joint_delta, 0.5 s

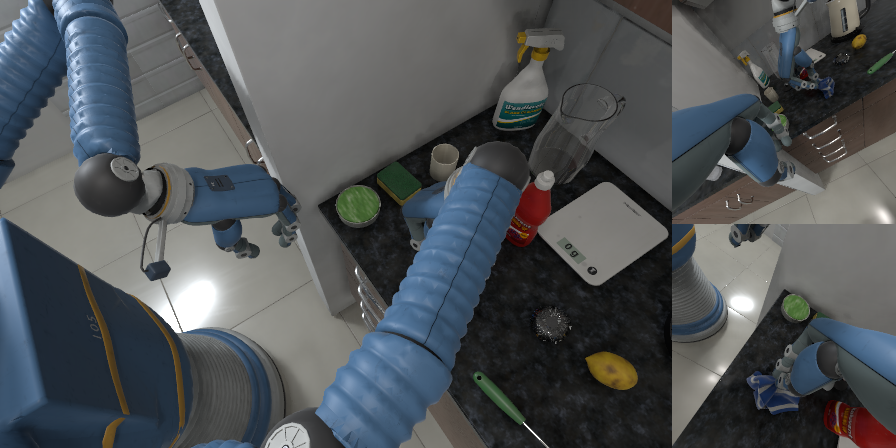R joints 113 23 58 61 -48 -75 -63, 773 -236 77, 0 -38 -92, 0 92 -38, 0, tips 27 66 198, 42 81 200, 13 81 199, -19 69 90. L joints 114 17 91 122 78 94 -76, 499 -46 162, -1 0 -100, -100 0 1, 36, tips 26 -43 198, 42 -105 200, 11 -106 199, -18 -65 107. Torso joints 134. Camera 488 -458 865, 17 46 -87, 85 -52 -10

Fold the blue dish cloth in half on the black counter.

R483425484492462516564500t503534485i495482492m497485492r500500500 L500500500500500500500499t500500500m500500501r500500500
